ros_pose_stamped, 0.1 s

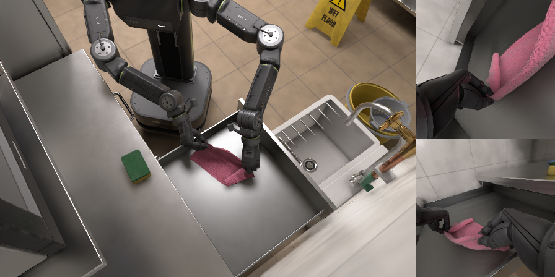R 571 315 77, 2 76 -65, 100 -3 -1, 0, tips 13 32 106, 19 41 105, 7 41 107, -8 36 47, -18 35 43. L 605 491 26, 5 28 -96, -100 4 -4, 0, tips 14 -34 105, 21 -48 107, 5 -42 104, -8 -34 51, -18 -34 46. Camera 1042 416 1141, -42 -8 -90, -18 98 0
right_pose: {position: {x: 0.5708, y: 0.3152, z: 0.0769}, orientation: {x: -0.655, y: -0.631, z: -0.298, w: 0.292}}
right_gripper: {position: 0.0000}
right_thumb: {thumb_x: 0.0127, thumb_y: 0.0315, thumb_z: 0.1057}
right_index: {index_x: 0.0191, index_y: 0.0411, index_z: 0.1052}
right_middle: {middle_x: 0.0070, middle_y: 0.0415, middle_z: 0.1068}
right_ring: {ring_x: -0.0082, ring_y: 0.0358, ring_z: 0.0470}
right_little: {little_x: -0.0184, little_y: 0.0350, little_z: 0.0429}
left_pose: {position: {x: 0.6050, y: 0.4910, z: 0.0262}, orientation: {x: -0.689, y: 0.711, z: 0.084, w: 0.114}}
left_gripper: {position: 0.0000}
left_thumb: {thumb_x: 0.0138, thumb_y: -0.0339, thumb_z: 0.1049}
left_index: {index_x: 0.0211, index_y: -0.0480, index_z: 0.1072}
left_middle: {middle_x: 0.0053, middle_y: -0.0416, middle_z: 0.1036}
left_ring: {ring_x: -0.0080, ring_y: -0.0343, ring_z: 0.0515}
left_little: {little_x: -0.0183, little_y: -0.0338, little_z: 0.0463}

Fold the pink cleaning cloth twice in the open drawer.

right_thumb: {thumb_x: 0.0138, thumb_y: 0.0522, thumb_z: 0.0981}
right_index: {index_x: 0.0174, index_y: 0.0330, index_z: 0.1012}
right_middle: {middle_x: 0.0036, middle_y: 0.0310, middle_z: 0.1007}
right_ring: {ring_x: -0.0083, ring_y: 0.0352, ring_z: 0.0475}
right_little: {little_x: -0.0179, little_y: 0.0343, little_z: 0.0429}
left_gripper: {position: 0.0249}
left_thumb: {thumb_x: 0.0128, thumb_y: -0.0189, thumb_z: 0.1039}
left_index: {index_x: 0.0201, index_y: -0.0600, index_z: 0.1052}
left_middle: {middle_x: 0.0053, middle_y: -0.0566, middle_z: 0.1046}
left_ring: {ring_x: -0.0080, ring_y: -0.0343, ring_z: 0.0535}
left_little: {little_x: -0.0182, little_y: -0.0331, little_z: 0.0476}
